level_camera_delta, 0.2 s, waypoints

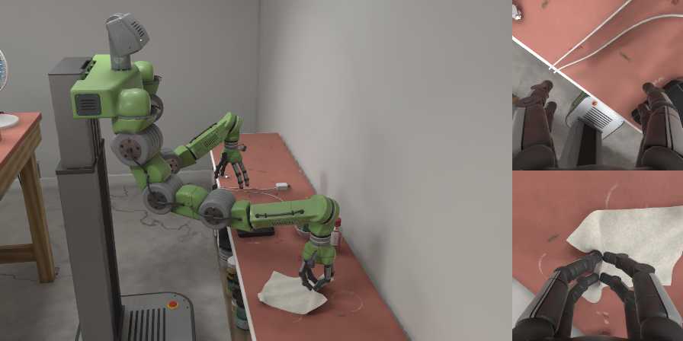R 202 896 1207, 1 100 0, -93 1 38, 0, tips 18 0 147, 18 15 146, -18 9 147, -18 -6 147. L -88 873 1902, 0 100 0, 75 0 -66, 126, tips 18 74 147, 18 -74 147, -18 -74 147, -18 74 147. Camera 956, 1 40 92, 100 -2 0

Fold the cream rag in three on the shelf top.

R473511511500500501501t500533474i500454467m500454463r500545462 L500500500
